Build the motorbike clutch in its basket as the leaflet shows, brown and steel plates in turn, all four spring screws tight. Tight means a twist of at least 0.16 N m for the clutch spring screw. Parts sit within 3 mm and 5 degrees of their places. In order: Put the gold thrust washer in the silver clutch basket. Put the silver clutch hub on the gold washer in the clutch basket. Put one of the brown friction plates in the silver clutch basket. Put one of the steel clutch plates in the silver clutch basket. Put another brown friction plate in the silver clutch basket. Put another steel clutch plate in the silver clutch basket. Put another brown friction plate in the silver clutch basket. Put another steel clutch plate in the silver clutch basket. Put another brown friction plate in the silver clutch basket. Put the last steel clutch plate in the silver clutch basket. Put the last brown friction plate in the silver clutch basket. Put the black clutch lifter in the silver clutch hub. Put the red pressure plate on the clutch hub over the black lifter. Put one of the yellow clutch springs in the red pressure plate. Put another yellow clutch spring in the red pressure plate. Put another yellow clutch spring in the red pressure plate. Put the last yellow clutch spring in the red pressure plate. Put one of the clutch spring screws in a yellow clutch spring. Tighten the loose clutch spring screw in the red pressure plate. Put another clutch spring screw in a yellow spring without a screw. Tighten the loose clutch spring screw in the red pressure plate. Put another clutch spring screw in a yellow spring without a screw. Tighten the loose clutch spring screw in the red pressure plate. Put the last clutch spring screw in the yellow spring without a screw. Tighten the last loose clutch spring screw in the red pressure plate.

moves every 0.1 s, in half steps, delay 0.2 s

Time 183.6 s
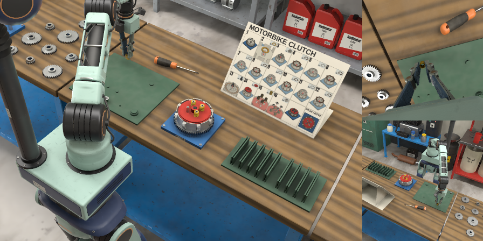C546 R455783626500600500584500446018e447684544

R553466427
R560482419
R564484417
R563486415
R561486415
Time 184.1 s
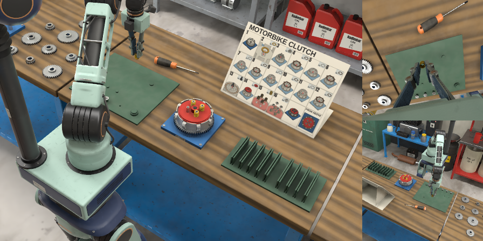C546 R468772608500600501584501446018e452665532

R561486415e513456451
R562486417
R560488418
R563488415
R564486417
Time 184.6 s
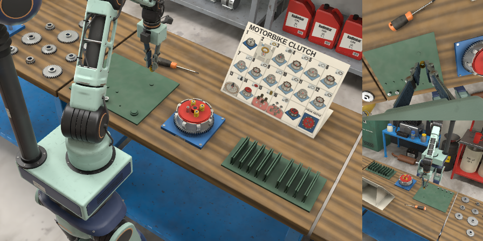C546 R485768585500600501584500446018e458652517

R562486417
R562486417
R563486415
R560486418
R560488419
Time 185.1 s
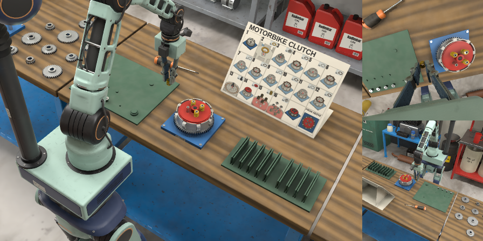C546 R503764562500600501584500446018e463643503

R560490419
R557496424
R536514453
R515528481
R503524495
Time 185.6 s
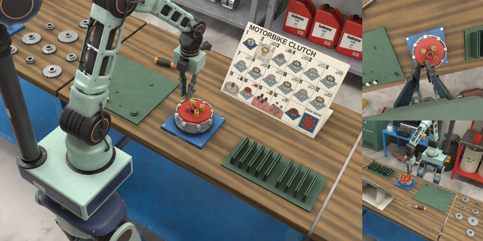C546 R519762540500600501584501446018e467640493

R502512498
hold
hold
hold
R500502500
R500508500
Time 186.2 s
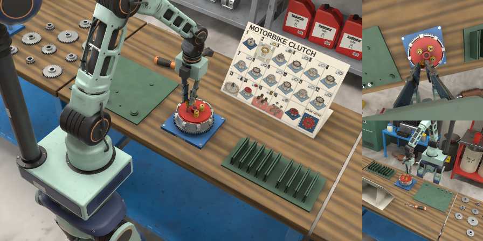C546 R520766539500600500584500446018e469641494

R498512500
R498510500
R500510500
R500510500
R500512500
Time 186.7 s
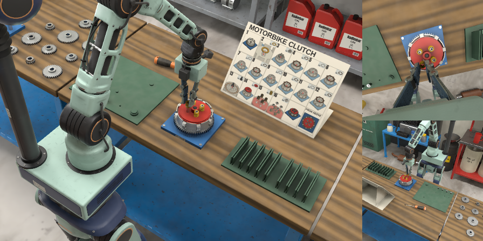C546 R519769539500600500584500446018e470641495

R500512498
R500512498
R500510500
R500510500
R502514500
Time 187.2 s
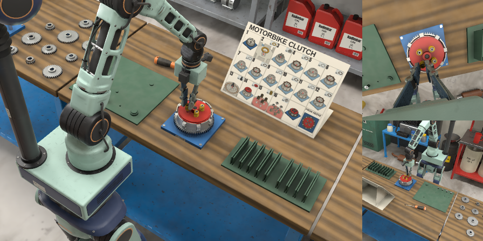C546 R519772539500600500584500446018e471642497

R500510502
hold
R500500500
hold
hold
R500500500500500500514
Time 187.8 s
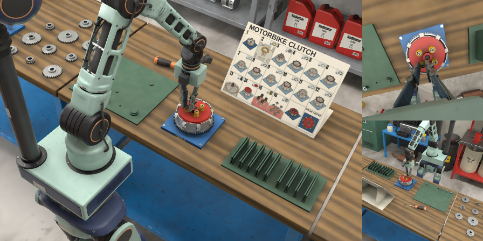C546 R519774539500600500584500446018e471643498

R500500500500500500507
hold
hold
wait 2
R494472503
R483450507
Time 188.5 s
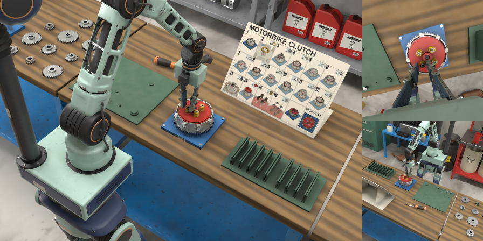C546 R519774539500600500584500446025e471643498

R452462515
R421492525
R408508532
R406512532
R410514529
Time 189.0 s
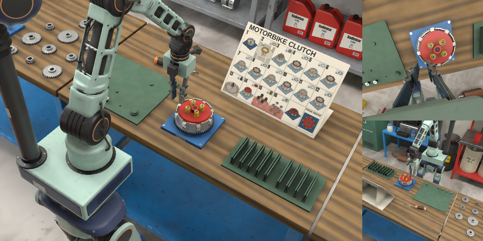C546 R504768544500600500584500446025e463639494

R406514532
R406514532
R408514530
R410514529
R406514532
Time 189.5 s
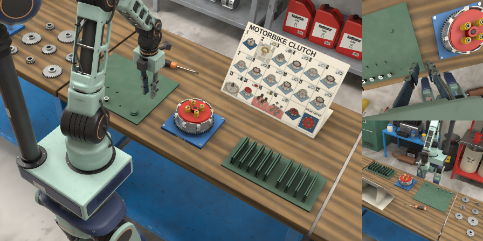C546 R481771552501600500584499446025e456639496

R408514532
R406514532
R406514532
R410516531
R424526527
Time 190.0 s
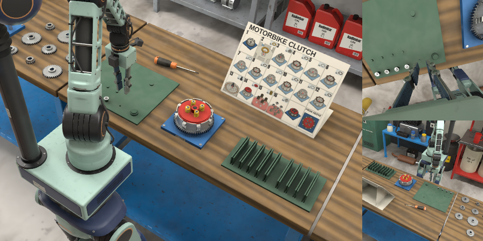C546 R456775561501600500584499446025e448640501

R439538520
R464542513
R489538504
R500524500
R500512500
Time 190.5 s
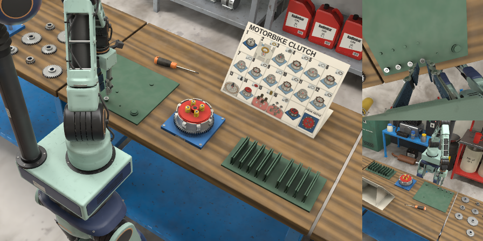C546 R439784566500600499584499446025e441645510

hold
R500500500
hold
hold
R502512500500500500505
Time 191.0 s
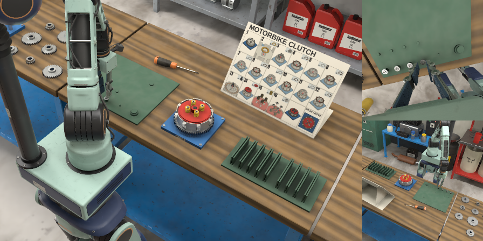C546 R439786566500600500584500446025e441647513

R504524499
R504530499
R500528500
R500518498
hold
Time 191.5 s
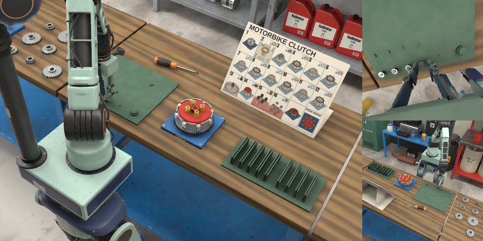C546 R440791566500600500584500446030e441649515

hold
hold
R500500502500500500470
hold
R500500500
hold
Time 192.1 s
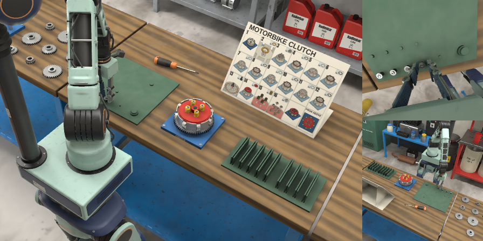C546 R440793566500600500584500446027e441650517

hold
hold
hold
hold
R500468500
R502438498500496500500
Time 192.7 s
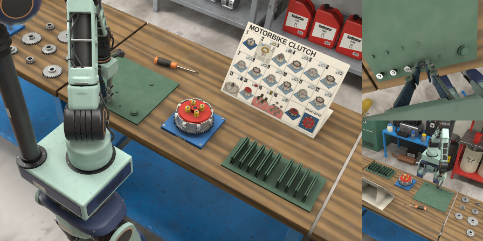C546 R440793566500600500584500446019e441650517

R517422491500476500500
R536428485500450500500
R561446478500428500500
R582468468498412500500
R591482465498404500500
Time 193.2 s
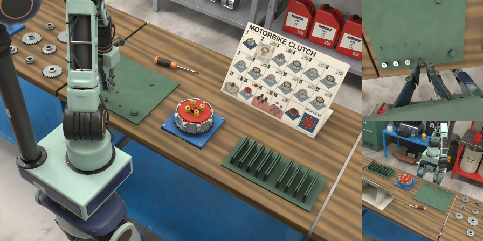C546 R444778564500600501593500463019e445642505

R591486463498404500500e535488467
R591484463500402498500
R591486463500404498500
R593486462500402498500
R593486464500402500500
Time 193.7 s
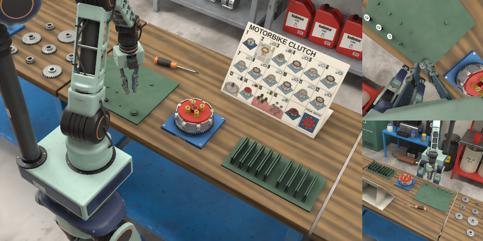C546 R468771555499600501588500548019e456638495

R593484462500402500500
R593486462500402498500
R593486464500402498500
R591486465500404498500
R591486465500404498500
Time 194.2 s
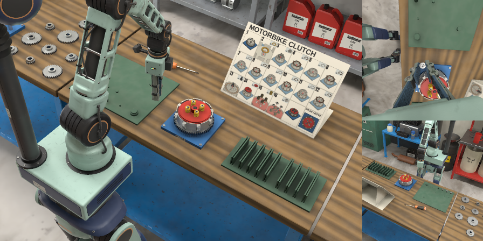C546 R493767544500600501515499599019e465637486

R587486463500408500500
R568492473500432500500
R545498481500458498500
R532502486500470498500e531508480
R530502488500472500500e555514459
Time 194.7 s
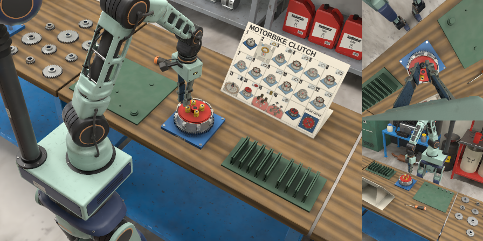C546 R518764534499600500435499576019e476639481

R534504487500476500500e565520447
R525514491502484500500e556522461
R511528496502492500500e543522480
R502524500e529516492
R500512502e515508495
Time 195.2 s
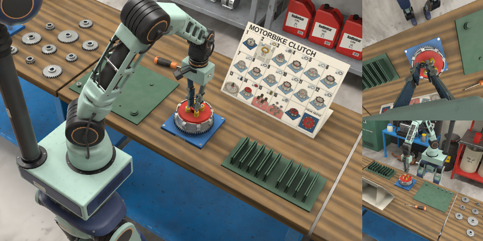C546 R525766531500600500420500561019e490644471

Re507504497
hold
hold
hold
R502500502
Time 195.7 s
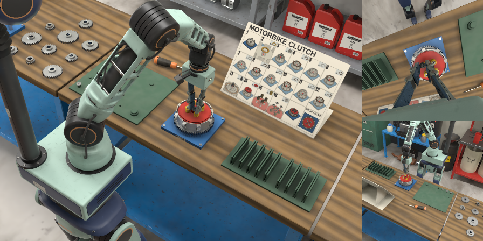C546 R526769531500600501420500560019e492645470

R505502505e512508498
R507502507e518512497
R507500507e516510497
R505500507e516510497
R505502507e516512497
R503506506e516512497
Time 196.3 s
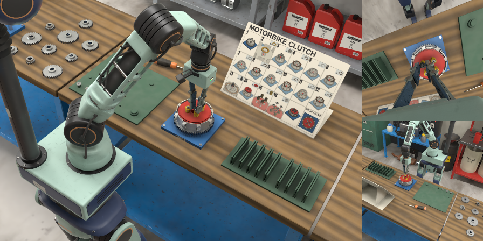C546 R527769533500600500420500560019e495647469

R502510502e514510497
R500510500500500500500e510508500
R500508500
R498508500
R500510500
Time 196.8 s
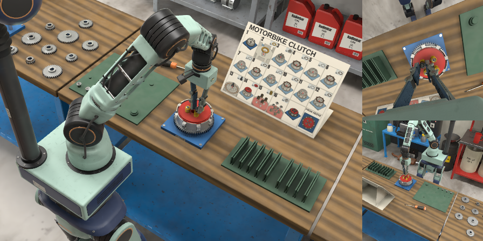C546 R528771534500600500420500560019e499650469

hold
hold
R500504502500548500500
R500504502500594500500
R500504502498610500500
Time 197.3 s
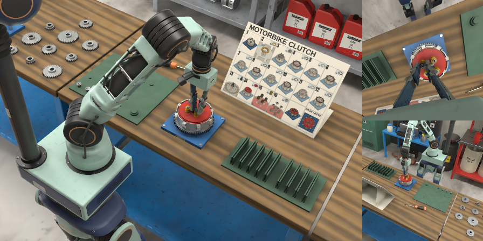C546 R528772533500600500420500560019e500650469

R500504502498616500500
R500504500498616498500
R500504500500616498500
R500504500500612500500
R500504500498612500500
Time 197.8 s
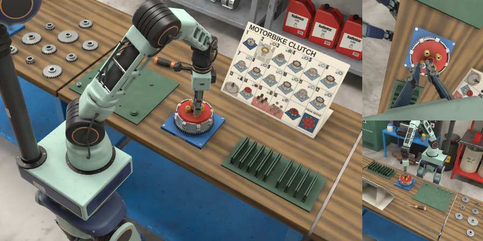C546 R528772534500600500507500600019e493646476

R500504500498616500500
R500504500500614500500
R500504500500616500500
R500504500498614500500
R500504500498612500500
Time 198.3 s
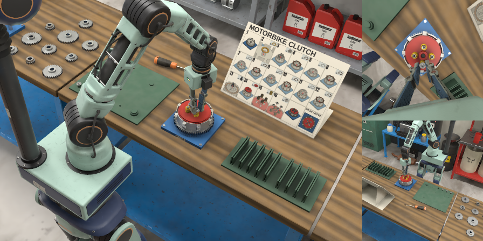C546 R528772534500600501595500532019e485644484

R500504498500614500500
R500504498500616500500
R500502500498614500500
R500502500498616500500
R500502498500616500500e488500514
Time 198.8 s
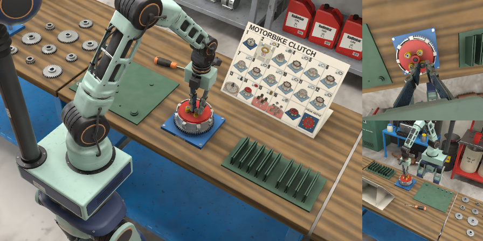C546 R528772534500600501581500441019e481643488

R500502498500614500500
R500502500500614500500
R500502500500614498500
R500502500500612498500
R500502500500612500500
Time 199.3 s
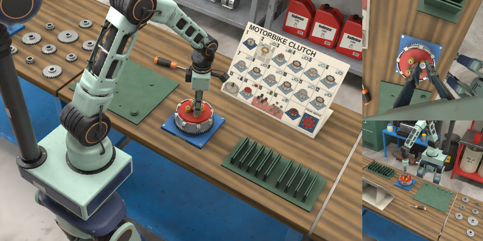C546 R528772534500600500486500401019e477643493

R502502500500612500500
R502502500500612500500
R502502500500612500500
R502502500500610500500
R502502500498612498500
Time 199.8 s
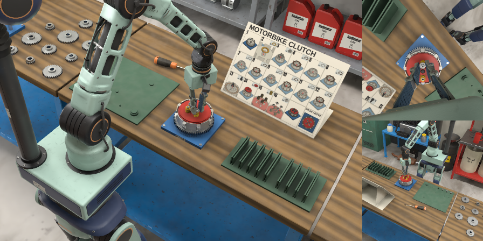C546 R528772534500600500406500465019e472644499

R502502500498614498500
R502502500500606498500
R502502500500566498500e492504510
R502502500500524500500
hold
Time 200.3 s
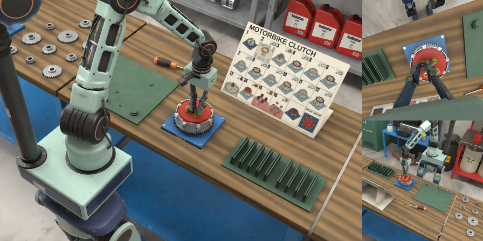C546 R527772534500600500423500563019e467646505

hold
R502502500500494498514
R502502500500484500506
R502502500500446500500
R502500500500408500500
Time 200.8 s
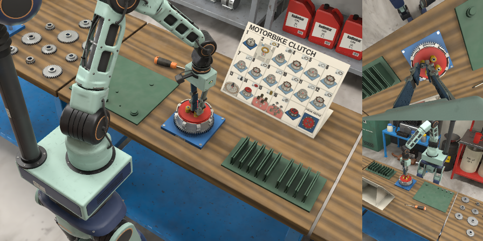C546 R527772534500600500429500570019e467646505

R500500500500390500500
R500500500500390500500
R498500500500388500500
R498500500500388502500
R500500500500388502500
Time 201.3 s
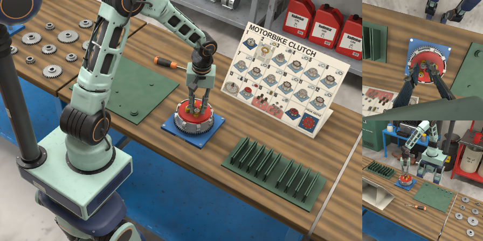C546 R528773534500600500400500498025e471644501

R502498502500388500500
R500498500500388500500
R500500500500390500500
R500502500500388502500
R500502500500386502500
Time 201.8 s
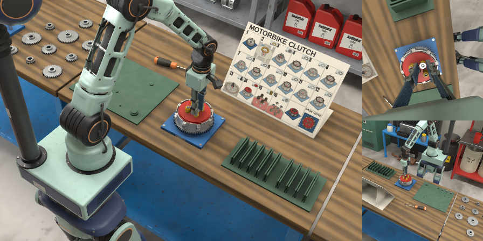C546 R528772534500600500454500411025e476643495

R500500500500388500500
R498500500500390500500
R498500500500390500500
R500500500500388502500
R500500500500390502500
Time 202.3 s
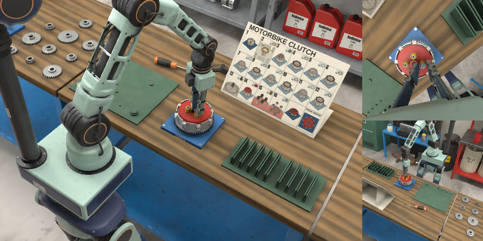C546 R528773534500600500564500423025e481643489

R500500500500388500500
R500500500500388500500
R500500500500388500500
R500500500500388500500e525506473
R498502500500386502500
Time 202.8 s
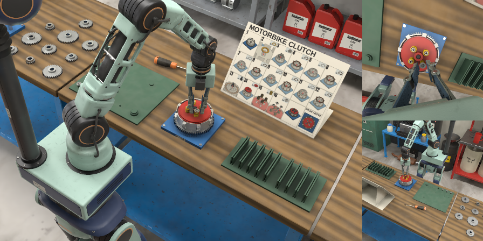C546 R528773534500600500600500508025e485644485

R500502500500390502500
R500500500502390500500
R500500500502388500500
R500500500500388500500
R500500502500390500500
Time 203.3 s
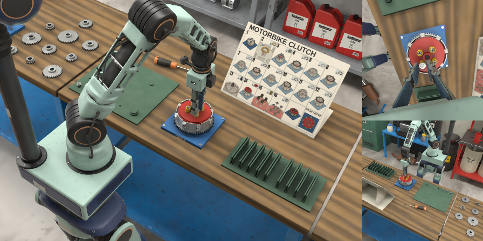C546 R528773534500600500541500591025e491646478

R500500500500390500500
R500500500500390502500
R500500500500396502500
R500500500500436500500
R498500500500478500500
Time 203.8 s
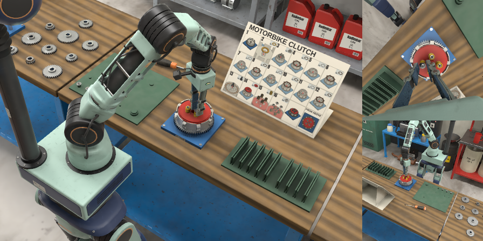C546 R528773534500600500441500581025e498649471

hold
hold
R502502500500504500475
R500500500500516500500
R500500500500554500500
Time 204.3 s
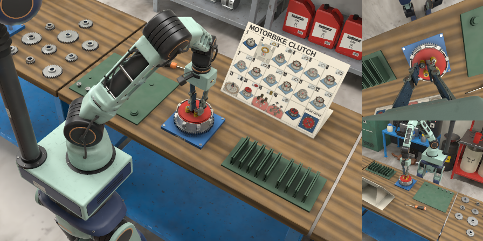C546 R528773534500600500420500560025e500650469

R500500498500592500500
R498500500500608500500
R498500500498610498500
R498500500498610500500
R498500500500614500500
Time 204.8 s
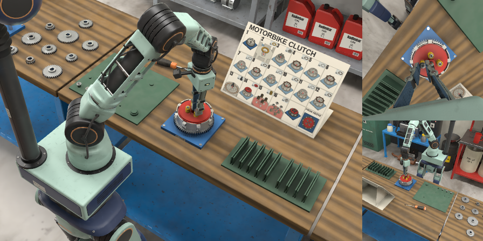C546 R528773534500600500478500598018e494647475

R498500500498610500500
R498500500498612500500
R498500500498610500500
R498498500500614500500
R500498500498610500500
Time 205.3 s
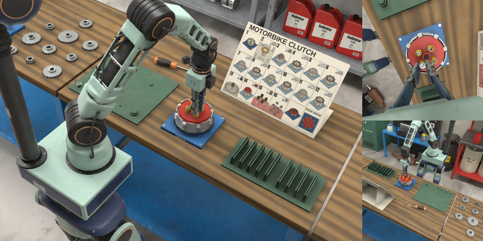C546 R528773534500600500567500574018e489645480

R500498500498610500500
R500498500500612500500
R500498500500614500500
R500498500500610500500
R500498500500612498500
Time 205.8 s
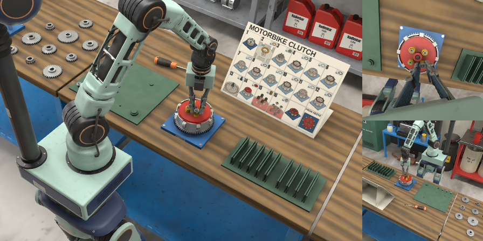C546 R528773534500600500597500476018e483644486

R500498500500612498500
R502498500498612500500
R502498500498610500500e488500514
R502498498500612498500
R500498498500612498500
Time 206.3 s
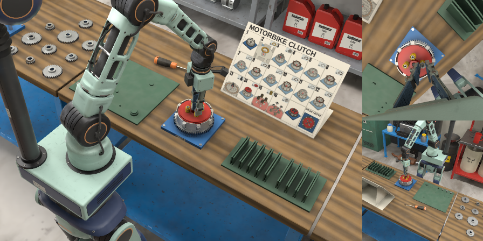C546 R528773534500600500527500404018e479643492

R500498498500612500500
R502498498498612500500
R502498498498612500500
R502498498498612500500
R500498498500612498500
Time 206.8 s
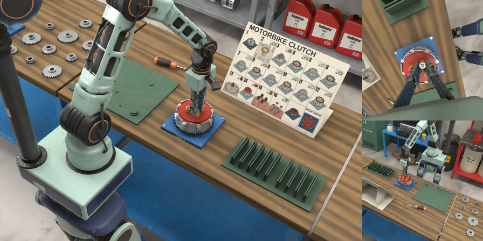C546 R528773534500600500429500430018e474644497

R500498498500610498500
R500498498500610500500
R500498498498612500500
R500498498498606500500
R500498498500564500500
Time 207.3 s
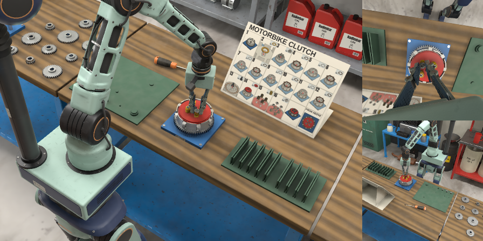C546 R528773534500600501408500538018e468645504

R500498498500522500500
hold
hold
R500498498500496500514
R500498498500484500506
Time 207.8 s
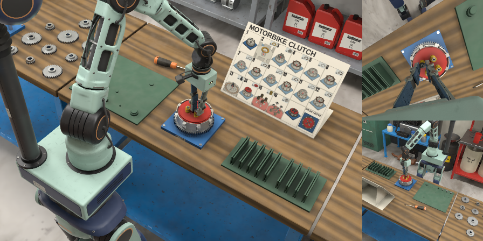C546 R528773534500600500430500571018e467646506

R500498498498446500500
R500500500498408500500
R500500502500392500500
R500500500502390500500
R498500500500386500500
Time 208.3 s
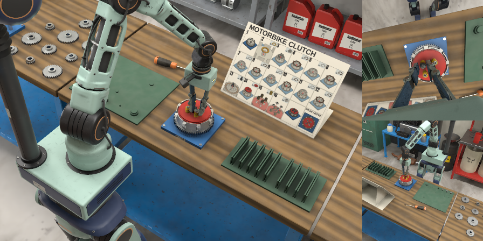C546 R528773534500600500408500539025e469645504

R500500500500388500500
R500500500500388502500e523496473
R500500500500388502500
R500500500500390500500
R500500500500388500500
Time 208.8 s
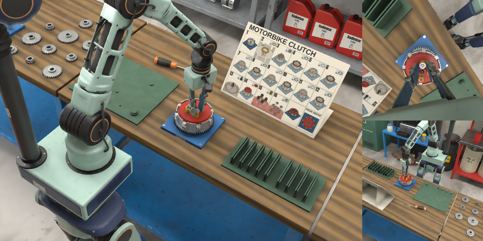C546 R527773534500600500422500438025e474644497

R500500500500388502500
R500500500500388502500
R500500500500388500500
R500500500500390500500
R500500500500388500500
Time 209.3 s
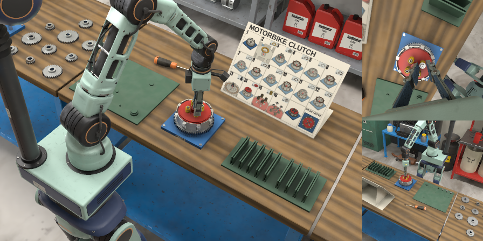C546 R528773534500600500516500401025e478643492

R500502500500390502500
R500500500500388502500
R500500500500388500500
R500500500500388500500
R498500500500388500500
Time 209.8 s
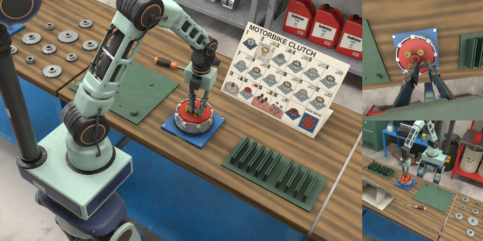C546 R528773534500600500594500466025e483644487

R500500502500388502500
R500500500500388502500e527508472
R500500500500388500500
R500500500502388500500
R498500500502388502500
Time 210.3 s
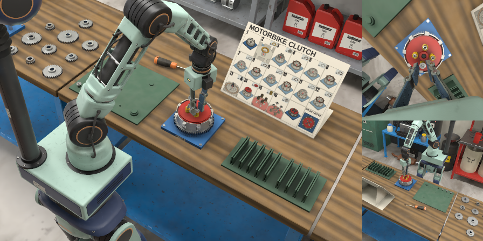C546 R528773534500600500575500566025e489645481

R500502500500388502500
R502502500500388500500
R500500500500388500500
R498500500500388500500
R500500500502398500500
